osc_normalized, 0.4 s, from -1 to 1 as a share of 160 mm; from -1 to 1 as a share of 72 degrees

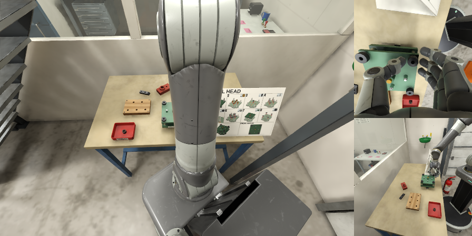R 353 -205 123, 0 0 -100, -85 53 0, 33, tips 0 -30 175, 30 25 178, 0 27 178, -30 25 178. Base. Head -36 55. Camera -2 114 795, 46 -34 -82, -59 -81 0

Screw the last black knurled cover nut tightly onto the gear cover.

[-0.001, -0.003, 0.001, -0.001, -0.001, 0.622, 0.56, 0.000, 0.000, 0.000, 0.000, 0.000, 0.000, 0.000, 0.000, 0.000, 0.000, 0.000, 0.000, 0.000, 0.000, 0.000, 0.000, 0.000]
